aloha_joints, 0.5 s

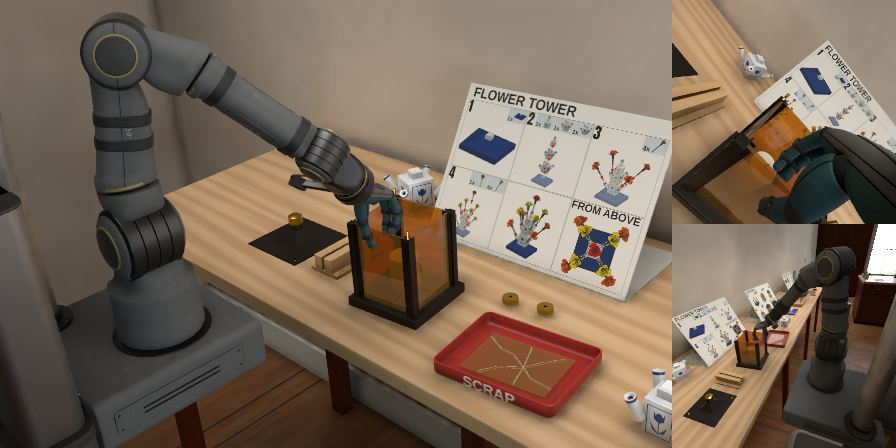R joints -89 5 -121 136 66 28 -91, 407 -118 148, 4 -2 -100, 99 10 4, 28, tips 13 19 104, 20 60 105, 5 59 105. Torso joints 595. Base. Camera -400 -1030 793, 55 70 -45, 75 -66 -10
[-1.556, 0.094, -2.105, 2.367, 1.147, 0.489, -1.593, 0.34, 0.013, 0.019, 0.104, 0.020, 0.060, 0.105, 0.005, 0.059, 0.105, 0.595, 0.000, 0.000, 0.000]

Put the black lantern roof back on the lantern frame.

[-1.597, 0.269, -2.176, 2.315, 1.098, 0.665, -1.438, 0.60, 0.012, 0.008, 0.105, 0.020, 0.070, 0.105, 0.005, 0.070, 0.105, 0.595, 0.000, 0.000, 0.000]
